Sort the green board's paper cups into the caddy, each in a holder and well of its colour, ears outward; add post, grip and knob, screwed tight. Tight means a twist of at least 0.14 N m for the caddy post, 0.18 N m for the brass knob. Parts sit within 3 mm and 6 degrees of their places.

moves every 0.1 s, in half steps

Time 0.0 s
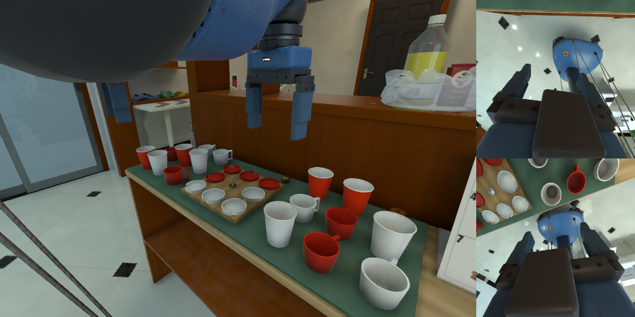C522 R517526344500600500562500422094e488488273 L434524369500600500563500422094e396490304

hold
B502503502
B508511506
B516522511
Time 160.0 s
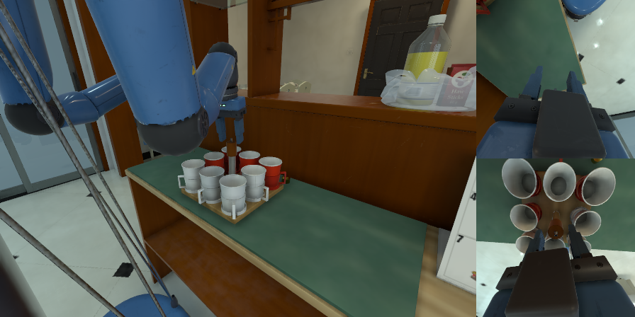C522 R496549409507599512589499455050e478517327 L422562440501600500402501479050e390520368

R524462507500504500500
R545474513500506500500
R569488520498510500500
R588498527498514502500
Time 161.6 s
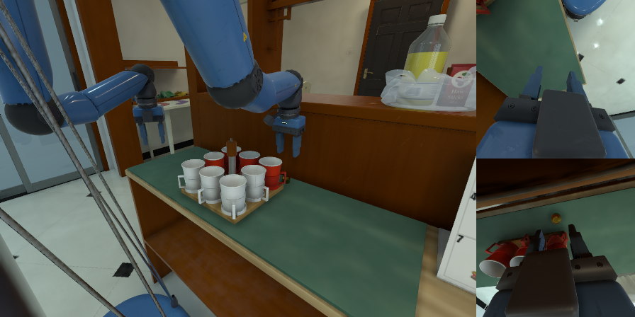C522 R543568424507599508574500433050e500504349 L422562440501600500402501479050e390520368

hold
hold
hold
R498514498
R498530498
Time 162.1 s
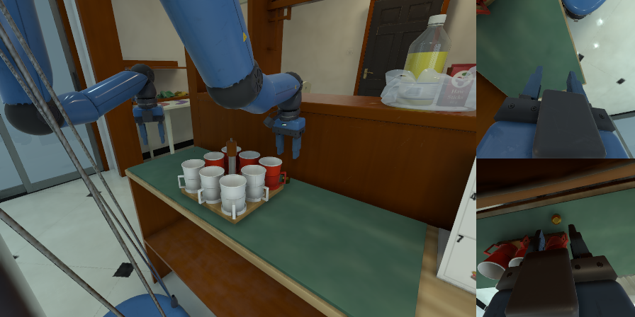C522 R543570424508599509574500433050e499504349 L422562440501600500402501479050e390520368

R498548500
R500562500
R500570500
R500568500
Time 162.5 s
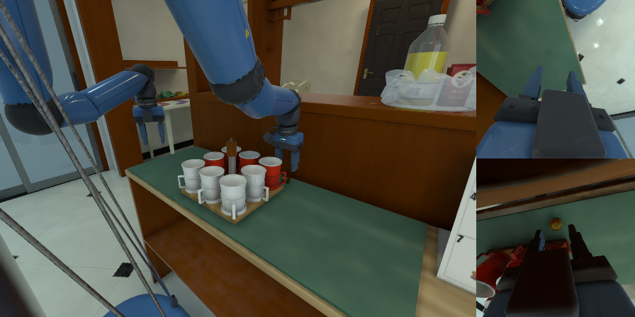C522 R543581423508599508574500433050e501502352 L422562440501600500402501479050e390520368

R500554500
R500540500
R500524500
R498512500500500500469
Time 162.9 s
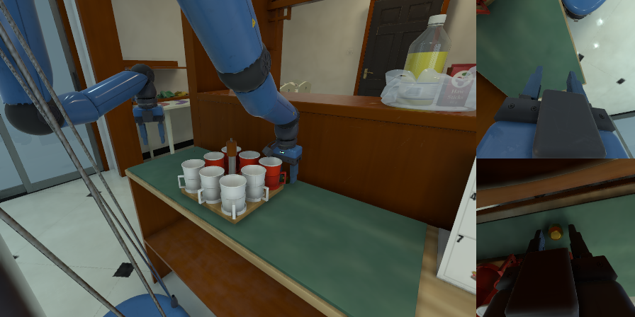C522 R543593423508599509574500433050e504497357 L422562440501600500402501479050e390520368

R498506500
hold
hold
hold
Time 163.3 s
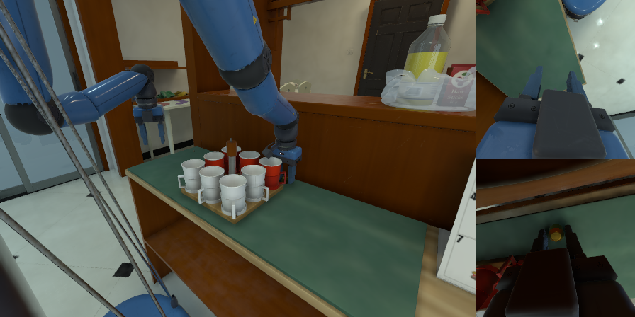C522 R543593424508599508574500433037e504496358 L422562440501600500402501479050e390520368

hold
R500496500
R500486500
R500472500
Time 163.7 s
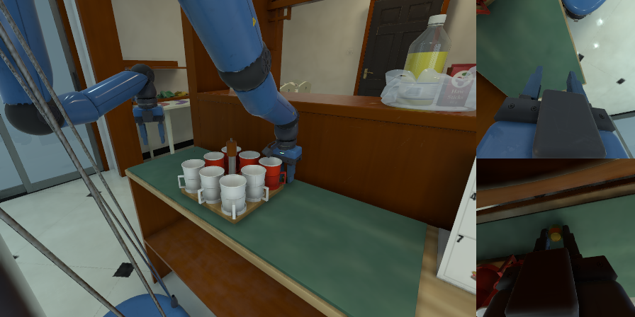C522 R543592424508599509574500433029e504497357 L422562440501600500402501479050e390520368

R500448498
R498422498500496500500
R486406495500488500500
R469396490500476500500
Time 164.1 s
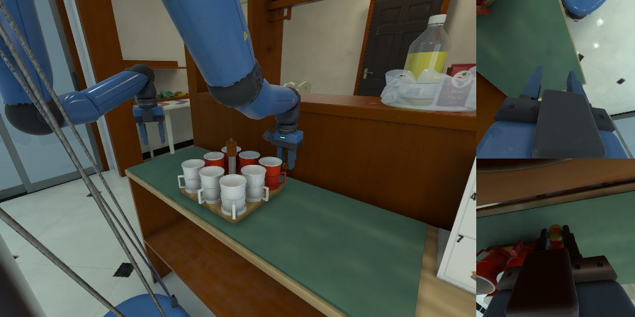C522 R543579423508599509576500435029e499504349 L422562440501600500402501479050e390520368

R445394483500458500500
R423394477498440500500
R404398472498424500500
R392404467498414500500
